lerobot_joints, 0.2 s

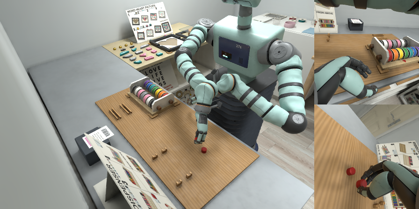R joints 97 1 -73 54 71 -68 46, 568 201 60, 20 -17 -97, 64 77 0, 14, tips 13 27 104, 20 54 105, 5 53 104. L joints 48 48 -47 137 62 -79 130, 389 7 78, -17 -74 -65, -97 0 25, 30, tips 13 -18 104, 20 -61 106, 5 -61 106. Torso joints 193. Base. Camera 1014 584 704, -44 -65 -62, -80 59 -6
{"right_j1.pos": 97.3, "right_j2.pos": 0.6, "right_j3.pos": -73.3, "right_j4.pos": 53.9, "right_j5.pos": 71.1, "right_j6.pos": -68.3, "right_j7.pos": 45.5, "right_grip.pos": 18, "right_thumb_x.pos": 13.2, "right_thumb_y.pos": 26.8, "right_thumb_z.pos": 104.1, "right_index_x.pos": 20.4, "right_index_y.pos": 54.3, "right_index_z.pos": 104.8, "right_middle_x.pos": 4.7, "right_middle_y.pos": 52.8, "right_middle_z.pos": 104.3, "left_j1.pos": 47.9, "left_j2.pos": 48.3, "left_j3.pos": -47.3, "left_j4.pos": 137.3, "left_j5.pos": 62.2, "left_j6.pos": -79.1, "left_j7.pos": 130.2, "left_grip.pos": 37, "left_thumb_x.pos": 12.8, "left_thumb_y.pos": -18.4, "left_thumb_z.pos": 104.0, "left_index_x.pos": 20.0, "left_index_y.pos": -60.8, "left_index_z.pos": 105.8, "left_middle_x.pos": 5.3, "left_middle_y.pos": -60.6, "left_middle_z.pos": 105.6, "t1.pos": 192.7, "forward.pos": 0.0, "left.pos": 0.0, "turn_left.pos": 0.0}

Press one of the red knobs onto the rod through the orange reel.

{"right_j1.pos": 97.5, "right_j2.pos": -1.7, "right_j3.pos": -73.0, "right_j4.pos": 49.0, "right_j5.pos": 71.8, "right_j6.pos": -66.7, "right_j7.pos": 42.4, "right_grip.pos": 0, "right_thumb_x.pos": 14.9, "right_thumb_y.pos": 40.5, "right_thumb_z.pos": 99.4, "right_index_x.pos": 18.8, "right_index_y.pos": 45.7, "right_index_z.pos": 102.0, "right_middle_x.pos": 4.7, "right_middle_y.pos": 47.1, "right_middle_z.pos": 101.9, "left_j1.pos": 47.2, "left_j2.pos": 49.3, "left_j3.pos": -46.6, "left_j4.pos": 136.1, "left_j5.pos": 62.8, "left_j6.pos": -76.8, "left_j7.pos": 128.0, "left_grip.pos": 37, "left_thumb_x.pos": 12.9, "left_thumb_y.pos": -18.1, "left_thumb_z.pos": 104.0, "left_index_x.pos": 20.1, "left_index_y.pos": -60.7, "left_index_z.pos": 105.8, "left_middle_x.pos": 5.2, "left_middle_y.pos": -60.7, "left_middle_z.pos": 105.9, "t1.pos": 192.6, "forward.pos": -6.1, "left.pos": -5.3, "turn_left.pos": 0.0}
